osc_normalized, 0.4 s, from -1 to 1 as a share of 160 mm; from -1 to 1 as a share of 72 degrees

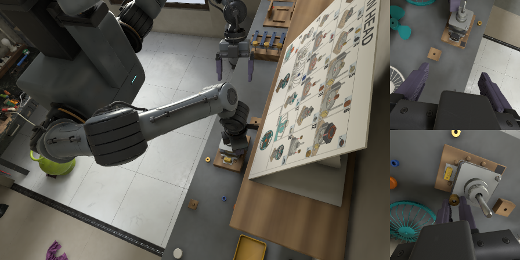R 483 -20 107, 0 0 -100, -48 88 0, 18. L 414 191 218, 9 -50 -86, -98 -17 0, 94. Base. Camera 631 -364 907, -34 40 -85, 91 36 -20

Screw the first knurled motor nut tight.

[0.010, -0.044, -0.001, -0.001, 0.000, -0.590, 0.79, 0.000, 0.000, 0.000, 0.000, 0.000, 0.000, -1.00, 0.000, 0.000, 0.000]
